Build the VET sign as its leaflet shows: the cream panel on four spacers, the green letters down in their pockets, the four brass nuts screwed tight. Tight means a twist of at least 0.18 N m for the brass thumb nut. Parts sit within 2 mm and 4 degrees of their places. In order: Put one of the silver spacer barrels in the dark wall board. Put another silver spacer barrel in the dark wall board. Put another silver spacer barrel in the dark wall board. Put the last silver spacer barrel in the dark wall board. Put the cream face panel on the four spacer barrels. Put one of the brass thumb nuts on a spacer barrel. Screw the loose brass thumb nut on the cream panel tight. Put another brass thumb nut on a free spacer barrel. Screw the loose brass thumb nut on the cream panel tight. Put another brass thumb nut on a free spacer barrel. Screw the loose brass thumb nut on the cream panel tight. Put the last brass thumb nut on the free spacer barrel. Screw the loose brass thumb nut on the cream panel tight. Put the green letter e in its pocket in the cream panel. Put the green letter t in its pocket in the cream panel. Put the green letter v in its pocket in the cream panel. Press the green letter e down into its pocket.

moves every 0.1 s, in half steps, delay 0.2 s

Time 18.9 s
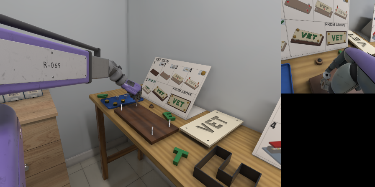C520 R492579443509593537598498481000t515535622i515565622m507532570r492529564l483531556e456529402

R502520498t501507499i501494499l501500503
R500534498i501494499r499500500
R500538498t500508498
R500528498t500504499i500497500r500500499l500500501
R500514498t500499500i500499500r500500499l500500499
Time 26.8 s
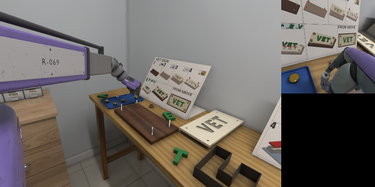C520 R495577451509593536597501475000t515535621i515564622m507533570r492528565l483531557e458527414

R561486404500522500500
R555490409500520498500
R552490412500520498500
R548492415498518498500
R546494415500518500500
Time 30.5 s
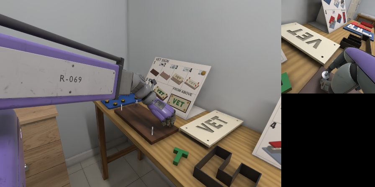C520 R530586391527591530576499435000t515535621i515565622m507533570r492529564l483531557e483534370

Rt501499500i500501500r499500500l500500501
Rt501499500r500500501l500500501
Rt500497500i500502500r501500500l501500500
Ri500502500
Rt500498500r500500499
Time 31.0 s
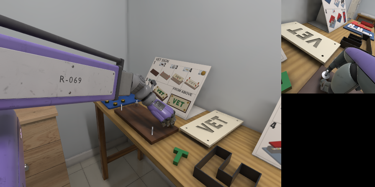C520 R530586391527592530576499435003t516532621i515567622m507533570r493529565l482531557e483534370

Rt500495500i500503500m500501507r499501506l500501504
Rt500494501i500503501m500501506l500500506
Rm500502511l500500510
Rm500501505r500500506l500500505
Ri500499500m500500507r500500505l500501507
Rm499501506r500500504l500501506
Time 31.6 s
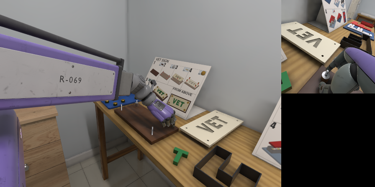C520 R530586391527592530576499435012t516525622i515572623m507534578r492530571l482531563e483534370

Rr500501503
R497488495t500499500
R490466490m500501502r499501501l500501502
R477452496500496500500m500501502
R462454514498494502500
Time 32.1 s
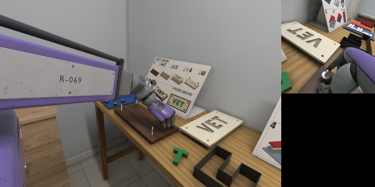C520 R529584391527591530576499435013t515524622i516570623m506535586r492531577l482532570e482532369

R444462538496490503500
R430466561495486505500
R419470577495482505500
R417474584497480505500
R417482586499480504500
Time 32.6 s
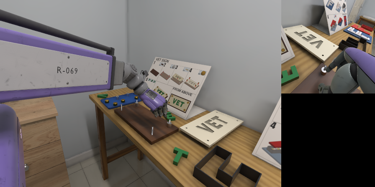C520 R517575399523593529581499441014t515524622i516570623m506536587r491531578l482532570e471524376

R419486587499480504500
R421492587498482502500
R423496587500482502500
R429502583502484502500
R434504580502484502500
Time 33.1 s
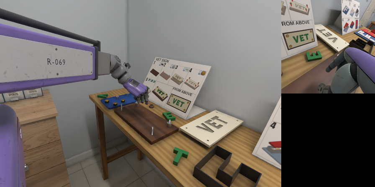C520 R495572423516594530589500455014t515524622i516570623m506536587r491531578l482532570e457521392

R438508578500486502500
R440510575502486502500
R440512577502486502500
R441514575502486502500
R442516577502486500500
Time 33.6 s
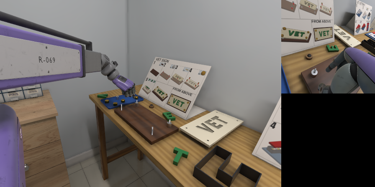C520 R481574440512594532594500465014t515524622i516570623m506536587r491531578l482532570e445524407

R444520576504486499500
R446522576504488499500
R446522576504488499500
R450522569504488499500
R458520557502490500500
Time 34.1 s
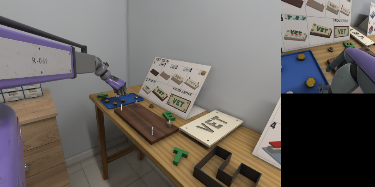C520 R466579460509593535597500476014t515524622i516570623m506536587r491531578l482532570e434529422

R471514538502494500500
R487504519
hold
hold
hold
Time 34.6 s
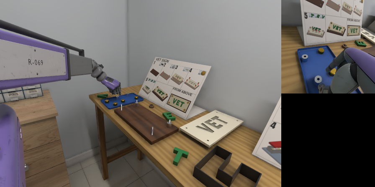C520 R459583471507593536598500481014t515524622i516570623m506536587r491531578l482532570e429532430

R501516506
R501534514502500502500
R502540518
R501532514
R501520506
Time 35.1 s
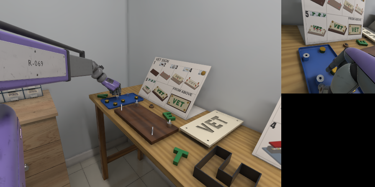C520 R459587473507593537598500481014t515524622i516570623m506536587r491531578l482532570e429537432

hold
hold
Rt500502500i500497500
Rt500506500i500494499
Ri500494499
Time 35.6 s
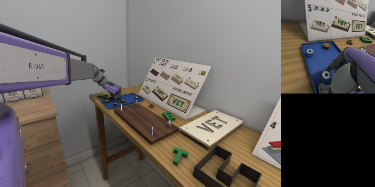C520 R459591474507593537598501481014t515524622i516570623m506536587r491531578l482532570e429539433

Rt500505500
Rt500505500i499500500
hold
Rt500505500
Rt499500500i500499500
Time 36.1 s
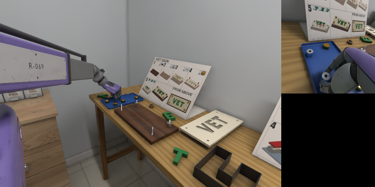C520 R459590474507593537598501481004t516532622i515565622m506536587r491531578l482532570e429539433

Rt500501499i500502500
Rt500506497i501496499m500500498r500500498l501500499
Rt501512495i502490498m500498496r501499496l501499496
Rt501515495i502486497m500498496l502499496
R500494498t501513496m500498496r500499496l502499496
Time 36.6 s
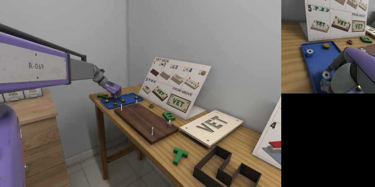C520 R459590474507593537598501481001t515535621i516565622m506536585r491531577l482532569e429539433

R500486498t501508498i501492499m501498496r500499496l502500496
R502484498t500503499i500496499m501498496r500499496l501500496
Rm500499496r500499496l501499496
Rm500499496r500499496l500500497
Rt501508498i501495499r500499496
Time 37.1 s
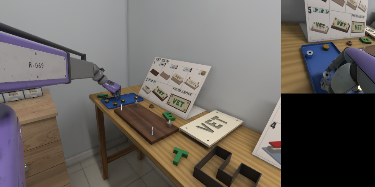C520 R459589474507593537598501481000t515534621i515565623m507533579r492529571l483531562e429537433

Ri501494499m500500497r500500496
R500494498
R501478496
R502460491t501506499m500500498r500501498
R507456476
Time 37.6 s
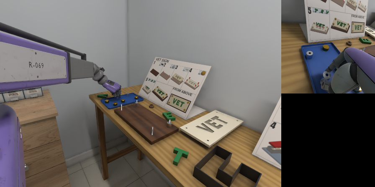C520 R459587474507593537598501481000t515535622i516565623m507533575r492529568l483531560e429536432

R512460457
R519464429
R524466407
R528468395t500507497
R530472392t500509497i501492499m500500499r499500498l501500500
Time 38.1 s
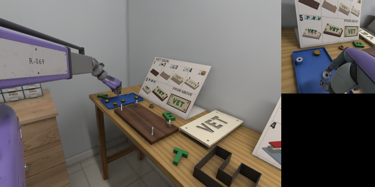C520 R462578462507592538598501481000t516535622i516565623m507533574r492530567l483531560e432528420

R526478395t500510496i501490498m500500498r499500497l501500499
R525484399t500511496i501488498m500500497r500500496l501500498
R524490404t501512495i502487497
R522494408t501514495i502486497m500500498r500500497
R517498419498498500500t501515494i502485496
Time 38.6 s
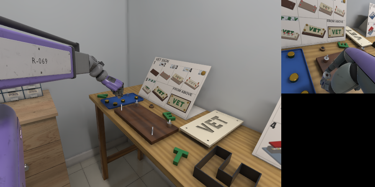C520 R469573437506592538598501481000t515536622i515564623m507533571r492529565l483531557e438524395

R512500436
R509500462m500500499
hold
hold
hold
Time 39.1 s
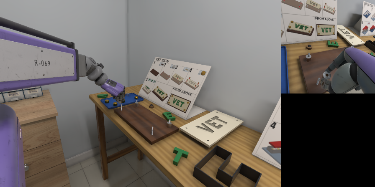C520 R471573424506593537598501482000t515536622i515564622m507533570r492529564l483531557e440523382

hold
R504504509
R506512519498500498500
R506516521
R503516514
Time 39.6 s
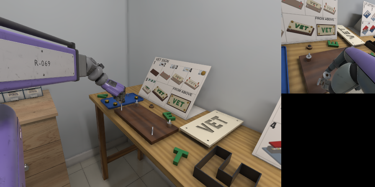C520 R472575426506593537598500482000t515536622i515564622m507533570r492529564l483531557e440524384

R501516506
R500514500
R500508498
R502502498
hold
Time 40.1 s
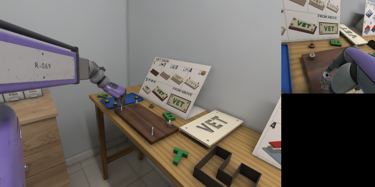C520 R472579428507593536598500482000t515536622i515564622m507533570r492529564l483531557e440527387

hold
hold
R500514498
R500530498
R500538500
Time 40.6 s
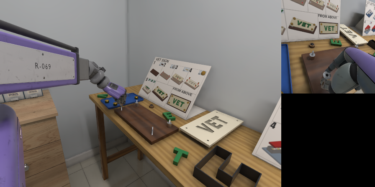C520 R472579428507593536598500482000t515536622i515564622m507533570r492529564l483531557e440528387

R502534498t501511496i501489498
R502522498t500504499i500496500r500500499
Rt500499500i500500499r500500499l500500499
Ri500501500r499500500l499500500
Rt500499500r499500500l500500501
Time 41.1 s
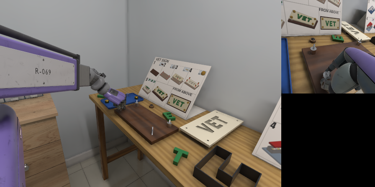C520 R472586428507593536598500482000t515534622i515565622m507533570r493529564l483531556e440534387

Ri500501500r500500501l501500501
Rt500497500i500503500r501500500l501500500
Rt500493499i500506500m500500504r500500503l500500502
Rt500491500i500507501m500501507l500499506
Rm500502512r499501510l500501507
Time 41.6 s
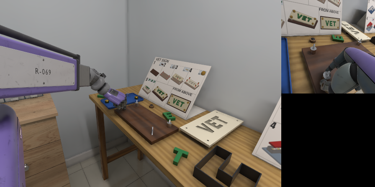C520 R472586428507593536598500482006t515530622i515570623m507533572r492529566l482531558e440534387

Ri500501500m500502507l500501509
Rm499502506l500501507
Ri500498500r499501504l500501506
Ri500498500m500501503l500501502
Rm500501503r500501502l500501502
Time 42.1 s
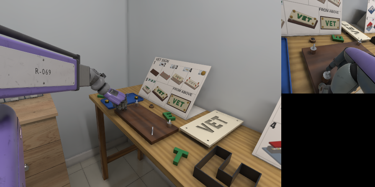C520 R472586428507593536598500482014t515524622i516572623m506535582r492530576l482531568e440534387

Rm500501503l500501502
R499488496
R498468488m500500502
R498458492500498498500t500501500i499499500
R502466510499494496500m500500501
R504482542499486494500
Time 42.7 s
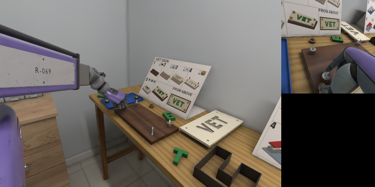C520 R472582427507593536598500483014t515524622i515571623m506536586r492531578l482533570e440530386

R509494574498476492500
R511500598498468492500
R514504613499464494500
R513504616499464496500
R514502611500464498500
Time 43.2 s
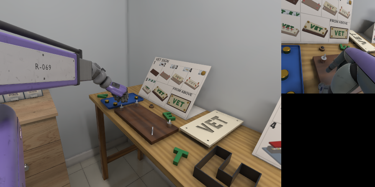C520 R474580442506593535600494500013t515525622i515570623m506536586r492531578l482533570e443531399

R513500606500464502500
R514502601503466504500
R514502599505466507500
R513502597506466509500
R511500587506468509500
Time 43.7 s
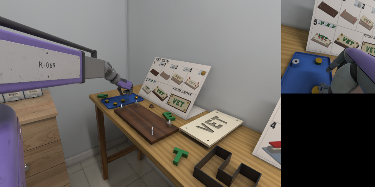C520 R476582469495594534596495529013t515525622i515570623m506536586r492531578l482533570e452532417

R510498571506474509500
R507498547505482507500
R504498522
hold
R500496498
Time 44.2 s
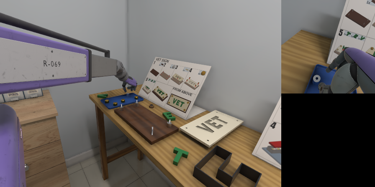C520 R478582487481592535588500548013t515525622i515570623m506536586r492531578l482533570e461532428

hold
R498498498
R494510501
R489520504
R487526507
R489524506500500502500
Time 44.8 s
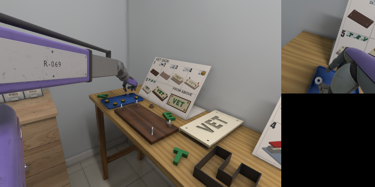C520 R477584488481592535588500548013t515525622i515570623m506536586r492531578l482533570e460534429

R493524507
R495520507
R496512503
hold
R500498498
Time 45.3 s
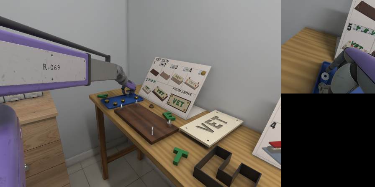C520 R475590490480591535588500548013t515525622i515570623m506536586r492531578l482533570e459539431

Rt500502500i501496500
Rt500505500i501493499
Rt500505500i501493499
Rt500505500
Rt500505500i500501500
Rt500502500
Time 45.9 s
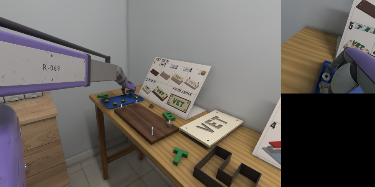C520 R475590490480591535588500548005t515529622i516563622m506536586r492531578l482533570e459539431

Rt500503498i500501500r500500499
Rt500506498i500497500m500499496r500499496l501499497
Rm500498496
Rt500504499m500498496r500499496l502499496
Rt500505499i501494499m500498496r500499496l502499496
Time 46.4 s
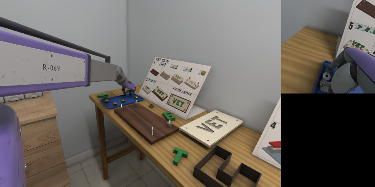C520 R475590490480591535588500548001t515534621i515565623m506535584r492531576l482532568e459539431

Rt500506499i501493499m500498496r500499496
Ri501493499m500499496r500499496l501499496
Rt501508498i501493499m500499496r500499496
R500494498t501510497i501492498m500499496r500499496l501500497
R500486498m500499496r500499496
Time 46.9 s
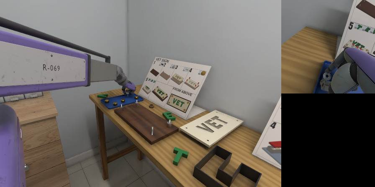C520 R475590490480591535588500548000t515533622i516563622m506533578r492529571l483530562e459539431

R500484498m500500496r500499496l500500498
Rr500500496
Rt500502499i500499500m500501498l500501499
Rt500502499i500499500m500500498
Rt499496503i498510502m500504514r499503511l499502512
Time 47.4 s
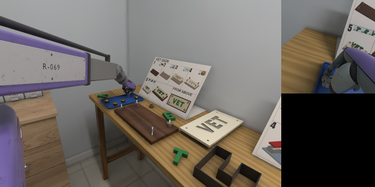C520 R475588490480591535588500548000t516542619i517556621m506533573r492529566l483531558e459538431

Rt499498503i499506502
Ri500502500
Rt500504500i501496499
R502500498i501497500
R502506498i499504501
R504510497t499490499i499506501
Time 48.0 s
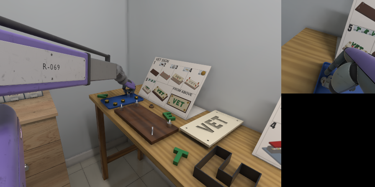C520 R475588490480591535588500548000t516540622i516559621m506536585r491532578l482532570e459538431

Rt499486500i498508501
R501500496t499486500i499507501
hold
R500498498
hold
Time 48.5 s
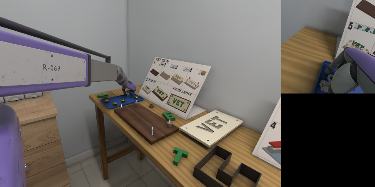C520 R475590489480591535588500548011t515527622i515569623m506537587r491532578l482532570e459539431

hold
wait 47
R502482491
R506470487
R507468484500504500500t500498500i500502500
R505476485498512498500
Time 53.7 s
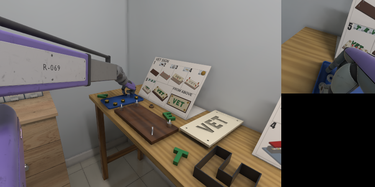C520 R476587488480591535588500548012t515526622i515570623m506537587r491532578l482532570e460537430

R505480483498528498500i500501500
R504482477498540498500
R504484477500544498500
R502486481500538500500
R502490489502524500500
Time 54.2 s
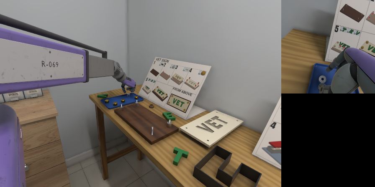C520 R477583484491592538597500524014t514524622i515571623m506537587r491532578l482532570e454533430

hold
hold
hold
R497518505498500500500
R494536511
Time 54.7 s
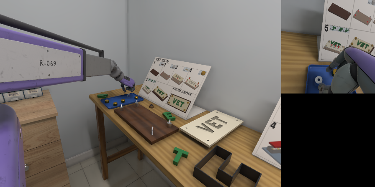C520 R478582483494592539599500516014t514524622i515571623m506537587r491532578l482532570e452533431

R495542515
R496534513
R499520506
hold
hold
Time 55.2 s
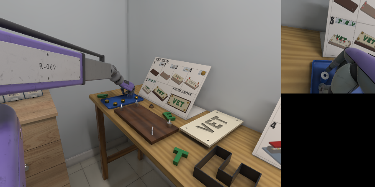C520 R477591486494592538599500516014t514524622i515571623m506537587r491532578l482532570e451540435

Rt500503500i500497500
Rt501506500i501494500
hold
Rt500505500i500494500
Rt500505500i500495499
Rt500505500i501495499
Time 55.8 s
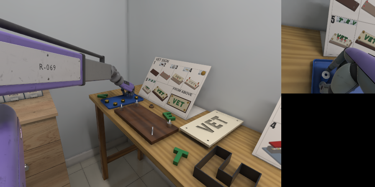C520 R477591486494592538599500516006t515529622i516565623m506537587r491532578l482532570e451540435

Rt500502500i500499500
Rt500505498i500496499m500499499r500499499l501500500
Rt501511496i501490498m500498496r500499496l501500497
Rt501514494i502485496l502499496
Rm500498496r500499496
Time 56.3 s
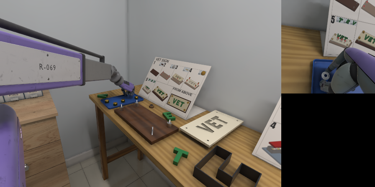C520 R477591486493592538599500516002t515532622i516563622m506536586r491531578l482532570e451540435

Rt502514495i503484496m500498496r500499496l502500496
Rt502515495m500498496r500499496l501499496
Rm500499496r500499496
Ri501486496m500499496r500499496l501499496
Ri501487496m500499496r500499496l501500496
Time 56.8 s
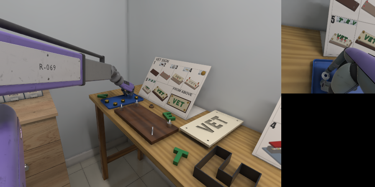C520 R477591486494592538599500516000t515532622i517560622m507533579r492530572l483530563e451540435

R500494498m500499496r500499496
R500488498m500499496r500499496l500500498
R500484498m500500496r500500496l500501498
hold
hold
